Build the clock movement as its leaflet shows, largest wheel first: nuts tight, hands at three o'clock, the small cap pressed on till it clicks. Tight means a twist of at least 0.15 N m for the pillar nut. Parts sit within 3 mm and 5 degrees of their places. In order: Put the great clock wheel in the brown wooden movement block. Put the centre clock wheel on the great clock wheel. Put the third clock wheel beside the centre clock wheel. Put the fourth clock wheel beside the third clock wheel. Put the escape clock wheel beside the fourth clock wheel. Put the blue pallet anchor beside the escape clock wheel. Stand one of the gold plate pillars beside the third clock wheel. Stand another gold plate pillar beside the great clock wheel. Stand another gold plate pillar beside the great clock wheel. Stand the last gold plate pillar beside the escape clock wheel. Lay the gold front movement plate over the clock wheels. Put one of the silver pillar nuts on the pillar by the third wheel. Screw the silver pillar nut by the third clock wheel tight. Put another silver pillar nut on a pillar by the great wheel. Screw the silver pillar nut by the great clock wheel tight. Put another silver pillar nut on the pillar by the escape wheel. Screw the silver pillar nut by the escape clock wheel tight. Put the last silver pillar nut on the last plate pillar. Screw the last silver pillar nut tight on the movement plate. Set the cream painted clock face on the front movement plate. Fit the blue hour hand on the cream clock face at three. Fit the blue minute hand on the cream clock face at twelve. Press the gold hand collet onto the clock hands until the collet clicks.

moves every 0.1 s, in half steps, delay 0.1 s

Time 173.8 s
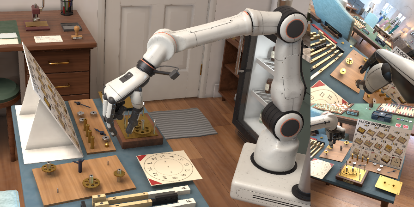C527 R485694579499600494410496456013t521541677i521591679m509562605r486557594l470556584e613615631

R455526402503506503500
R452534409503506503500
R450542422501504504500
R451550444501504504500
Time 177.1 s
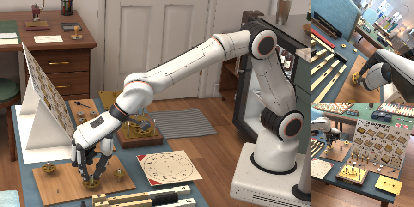C527 R466717552495600498408495462000t521550677i523580680m509562605r486557594l470556584e587625615

Rt501508497i501491496m500499495r500500496l501500496
Rr500500496l501501496
Rt500509498m500500495r500500496l501501496
Ri501492498m500500495r500500496l501501496
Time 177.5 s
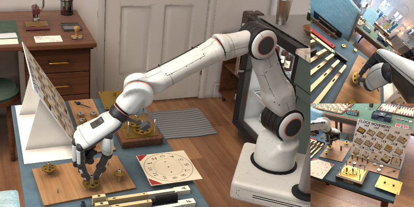C527 R466717552495600498408495462000t521550677i523579678m509561601r486557590l470556581e587625615

R502494501r500500496
R502490501t501508498m500500496r500501496l500501497
R502486500m500500496r499501496l500501497
R502482500
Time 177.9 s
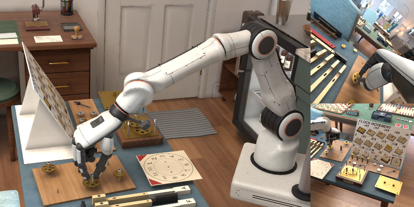C527 R466716552495600498408495462000t521550677i523579679m509561595r486558585l470557577e587625615

R502478501m500500496r499501496l500501497
R502474501
R502478501m500501497l500501498
R502488501m500502498r500502498
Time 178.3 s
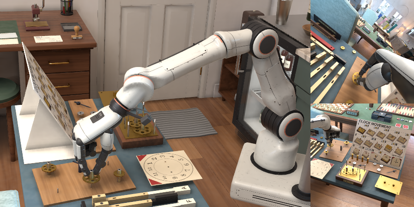C527 R466713552495600498408495462000t521550677i523579679m509562592r486559581l469559574e588625616

hold
hold
R503486503500502500500
R503470505500504500500
R507446519500510500500
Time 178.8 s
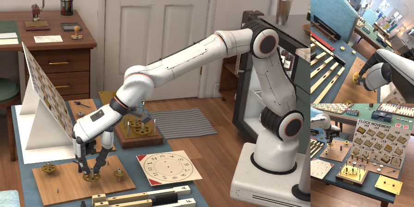C527 R466711553496600498407495462000t521550677i523579679m510564590r486560580l469559573e588624616

R513432536500516500500
R520426557500520500500
R527432576500522500500
R530444587502524500500
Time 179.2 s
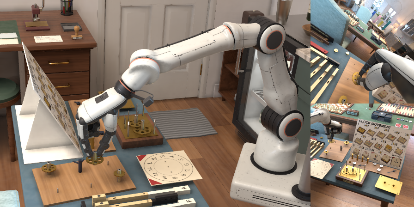C527 R467700558495600498405495471000t521550677i523579679m510564590r486560580l469559573e595621620

R532454595502528500500
R532462597501528498500
R533468601503528497500
R533474601503530497500
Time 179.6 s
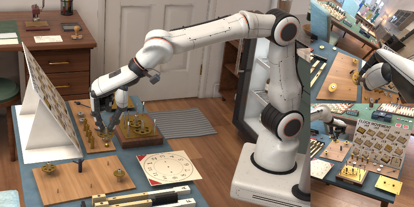C527 R474688577494600498401494490000t521550677i523579679m510564590r486560580l469559573e607617627

R534478605504530499500
R533484607504530499500
R535486607501530498500
R534490605501530498500
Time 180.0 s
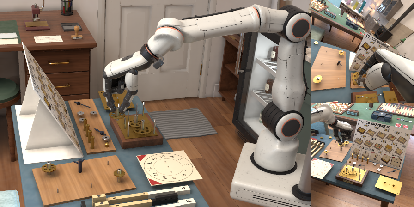C527 R481682602494600500401494515000t521550677i523579679m510564590r486560580l469559573e618615632

R535492607503530497500
R535496607503528497500
R534500605504526499500
R534504605504524499500
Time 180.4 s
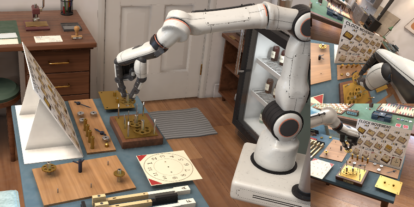C527 R488681621495600500406495533000t521550677i523579679m510564590r486560580l469559573e627614634

R533508599503524497500
R528516586501520498500
R523526568502514500500
R514536540504508499500
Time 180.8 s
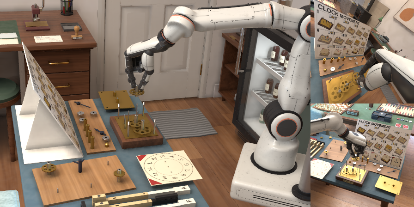C527 R495683645495600501414495551000t521550677i523579679m510564590r486560580l469559573e633615634

R506546515
R500548502
R502544500
R502534500
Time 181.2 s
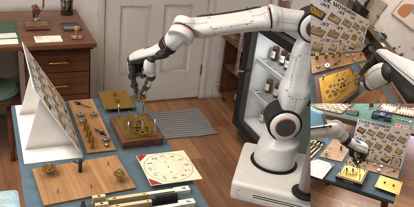C527 R497692650496600502416495553000t521550677i523579679m510564590r486560580l469559573e633615634

R502522500
hold
R500502502
hold
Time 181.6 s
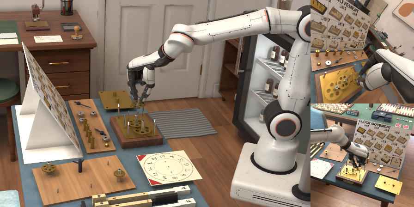C527 R497697650496600503416495553000t521550677i523579679m510564590r486560580l469559573e632615634

hold
R501500498
R501502496
R501506496
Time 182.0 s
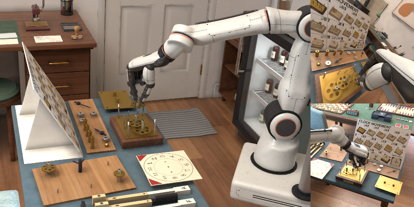C527 R497698650496600503416495554000t521550677i523579679m510564590r486560580l469559573e632615634

R500510498
R500508500
R500506502
R502502501
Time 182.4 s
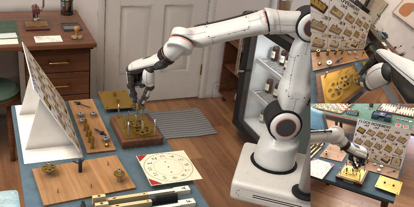C527 R496700649496600503416495554000t521550677i523579679m510564590r486560580l469559573e631615634

hold
hold
hold
R500500502
R500504502
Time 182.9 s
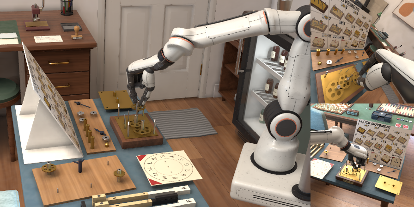C527 R496700649496600503416495553000t521550677i523579679m510564590r486560580l469559573e631615634

hold
hold
hold
R502508500
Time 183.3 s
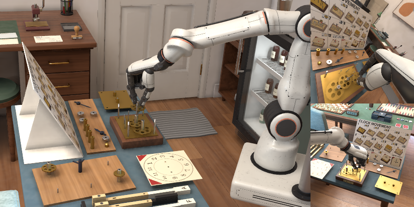C527 R496701649496600503416495553000t521550677i523579679m510564590r486560580l469559573e631615634

R502520500
R502532500
R502534501
R500528502
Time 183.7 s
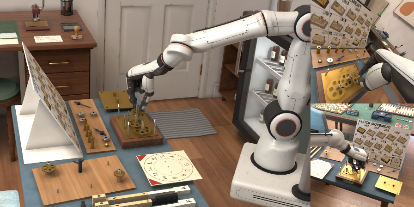C527 R496706649496600503416495553000t521550677i523579679m510564590r486560580l469559573e630614634

R500520502
R502512500
hold
hold
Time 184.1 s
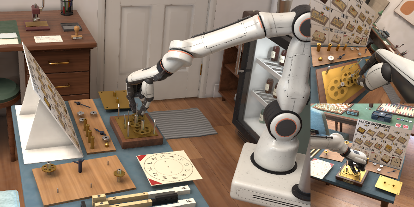C527 R496710649496600503416495553000t521550677i523579679m510564590r486560580l469559573e628614634

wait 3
Rt501504499i501496499
Rt500499500i500499500
Ri500501500
Rt500498500i500501500
Rt500498500i500502500
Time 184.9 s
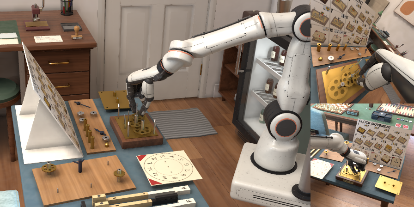C527 R496710649496600503416495553002t521549677i523580679m510564590r486560580l469559573e628614634

Rt500497500i499503500
Rt500494500i498509499m500500503r500500504l501498503
Rt500497500i499508499m500498510r500498505l501496505
Rm499500508r500496506l501497508
Ri500501500m499500504r500498508l500499504
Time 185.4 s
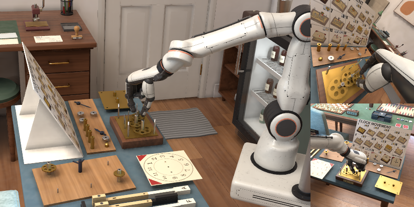C527 R496710649496600503416495553010t521544677i522587678m510563593r486559583l469557575e628614634

Rm499500503l501500503
Rm500500503r500501505l501500502
Rm500500503r500500503l501500502
Rm500500503r500500503l500500503
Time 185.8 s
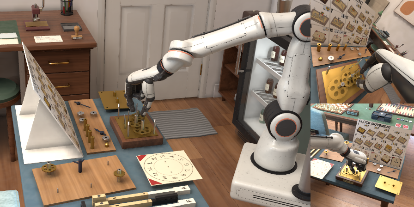C527 R496710649496600503416495553010t521544677i522589678m509562599r486557590l470556580e628614634

Rm500500503
R500494502i499500500m500500503l500500502
R500484502m500500503
R502470501
